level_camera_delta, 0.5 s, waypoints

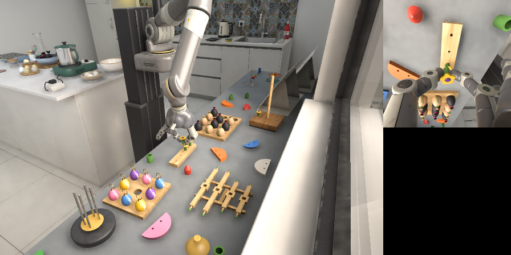R -57 549 905, 3 96 27, -90 -9 42, 9, tips 0 -18 175, 30 108 169, 0 15 177, -30 108 169. Base. Camera 1451, -2 48 88, 100 3 0

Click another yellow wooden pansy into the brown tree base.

R572466525503488502491t500503499i500497502m500495499r500497502 B500500500
